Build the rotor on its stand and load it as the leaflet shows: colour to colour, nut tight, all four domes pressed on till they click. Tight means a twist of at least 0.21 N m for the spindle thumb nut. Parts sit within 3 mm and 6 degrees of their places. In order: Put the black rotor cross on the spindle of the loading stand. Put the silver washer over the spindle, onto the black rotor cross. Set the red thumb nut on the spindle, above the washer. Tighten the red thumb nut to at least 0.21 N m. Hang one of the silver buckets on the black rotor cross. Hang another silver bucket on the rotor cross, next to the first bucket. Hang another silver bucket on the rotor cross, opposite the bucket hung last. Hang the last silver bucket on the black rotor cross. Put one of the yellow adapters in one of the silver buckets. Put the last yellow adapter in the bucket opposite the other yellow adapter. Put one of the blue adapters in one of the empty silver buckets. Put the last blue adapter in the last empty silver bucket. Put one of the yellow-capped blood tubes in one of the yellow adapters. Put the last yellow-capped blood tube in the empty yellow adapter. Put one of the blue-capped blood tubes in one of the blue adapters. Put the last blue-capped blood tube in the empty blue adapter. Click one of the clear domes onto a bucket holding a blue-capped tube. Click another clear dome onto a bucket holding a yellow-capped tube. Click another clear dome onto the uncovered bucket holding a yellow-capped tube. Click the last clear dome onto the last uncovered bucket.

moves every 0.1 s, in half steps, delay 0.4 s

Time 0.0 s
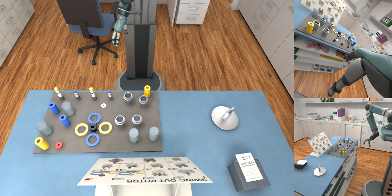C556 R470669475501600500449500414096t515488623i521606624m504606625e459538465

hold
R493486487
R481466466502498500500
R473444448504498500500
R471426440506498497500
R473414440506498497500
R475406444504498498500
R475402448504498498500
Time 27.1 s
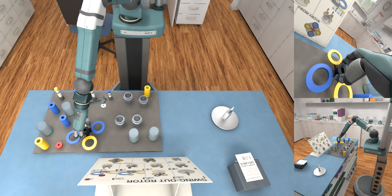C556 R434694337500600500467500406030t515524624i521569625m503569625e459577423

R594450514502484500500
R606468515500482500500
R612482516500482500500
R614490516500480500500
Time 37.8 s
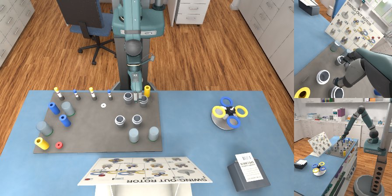C556 R494675378507599510495510401053t515513624i521581625m504581625e486545448

R385518512502530498500
R389522512502528500500
R417530510502520500500
R448532505502512500500
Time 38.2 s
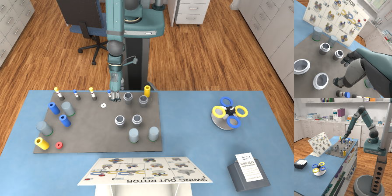C556 R471678380511599509472512405053t515513624i521581625m504581625e476546447

R474522502
hold
hold
hold
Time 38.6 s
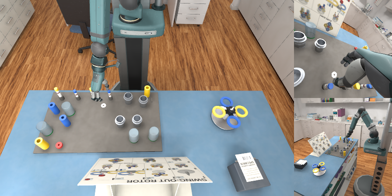C556 R450683382514599508454514412053t515513624i521581625m504581625e466550444

hold
Rt515508501i500510500m500504501
Rt542530493i502528496m500520502
Rt552552477i504548483m500542497
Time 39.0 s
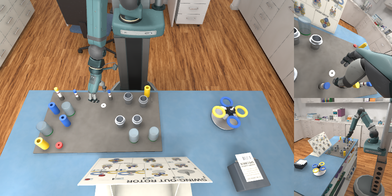C556 R447686383514599508452514413053t515513624i521581625m504581625e464551443

Rt535566461i504546477m501559482
Rt503563456i503531479m501544481
Rt484541471i502514488
Rt490515490i500503497m500510491
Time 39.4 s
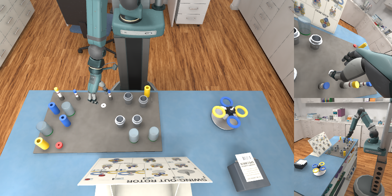C556 R447686383514599508452514413053t546530622i522601624m504595627e464551443

Rt496500502i497489510m500498501
Rt497486510i491460525m499457518
Rt487473513i491430525m500410503
Rt475461507i495425512m502408465
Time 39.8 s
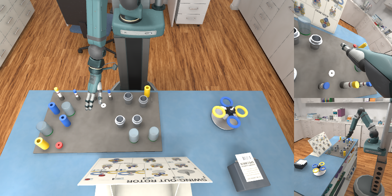C556 R447686383514599508452514413029t562600576i526641600m504647609e464551443

Rt467460495m502444454
Rt475471492m502484470
Rt486484494i500494499
Rt494493498i500497499m500499494
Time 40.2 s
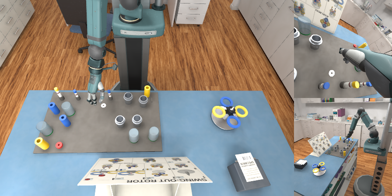C556 R447686383514599508452514413000t552581589i516587628m504577620e464551443

R500506500t498497498i500496499m500500495
R500530500t499498499
R500558500
R500578500
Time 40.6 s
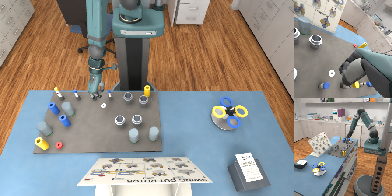C556 R447686383514599508452514413000t523547581i517552626m506544579e464551443

R500580498
R500562500
R500540502
R500520502
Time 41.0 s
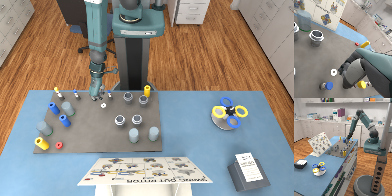C556 R447694383514599509452514413000t521544580i517548625m506544575e463556438

R498506498
R493506493500502500500
R487504485
R489502489i499505502
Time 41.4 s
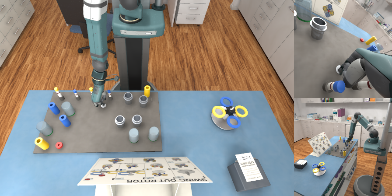C556 R447706382514599508452514413000t521544580i517547624m506544575e460566430

hold
R498492498
R498484498i499507502
R500476500498496502500
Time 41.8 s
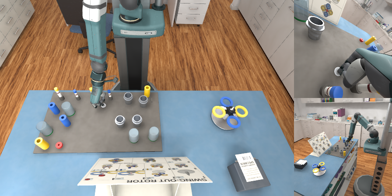C556 R445706380514599508452514414000t521544580i518543623m506544575e459567429

R502474500495490507500i500501500
R502476498493484513500
R500482498493480515500
R500486498491480517500i500502501
